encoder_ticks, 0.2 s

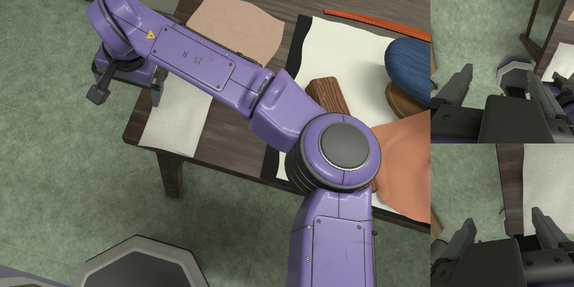R joints 90 1 87 75 62 99 -139, 480 109 61, -1 9 -100, 5 -100 -9, 94. L joints 152 11 7 81 11 -86 30, 556 276 243, 0 0 -100, 0 -100 0, 94. Torso joints 654. Camera 198 -89 646, 36 1 -93, 27 -96 9
3068,2060,3037,2901,2750,3174,463,94,3778,2174,2126,2973,2175,1075,2390,94,654

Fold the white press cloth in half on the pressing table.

3162,1971,3039,2832,2782,3279,432,94,3778,2175,2126,2972,2175,1075,2390,94,654
